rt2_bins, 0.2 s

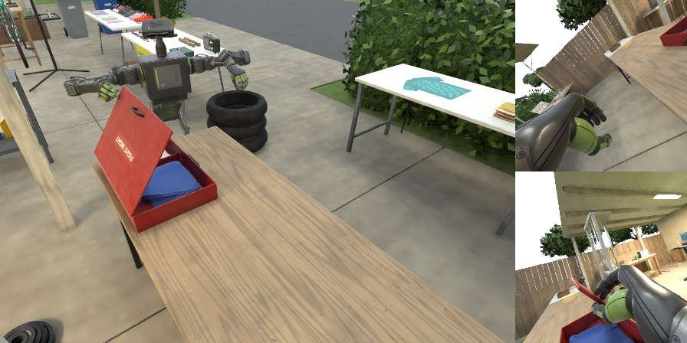R 587 -338 338, 82 50 -27, 56 -64 53, 11, tips 15 33 125, 23 59 125, 6 58 125, -10 41 64, -21 39 58. L 431 334 205, 34 6 -94, -92 -17 -34, 24, tips 15 -27 125, 21 -66 125, 4 -66 125, -12 -67 122, -28 -68 110. Base. Camera 2087 -431 890, -72 39 -58, 47 88 0

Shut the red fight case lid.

0 126 137 122 119 127 130 230 128 128 128 128 128 128 128 128 128 128 128 128 128 128 128 128 128 128 128 128 128 191 128 128 128 128 128 128 128 128 128 128 128 128 128 128 128 128 128 128
